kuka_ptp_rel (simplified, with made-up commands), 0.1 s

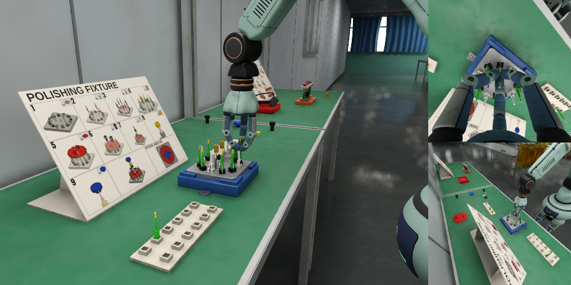R joints 14 24 108 3 39 -113, 438 -117 99, 1 -1 -100, -12 99 -1, 2, tips 0 -9 147, 8 5 146, -8 4 147. Torso joints 255. Base. Camera 174 649 347, 39 -88 -29, -91 -41 0

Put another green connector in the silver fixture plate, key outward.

PTP_REL {A1 -0.02, A2 0.21, A3 0.01, A4 0.01, A5 -0.21, A6 0.00}
GRIP(0.3)
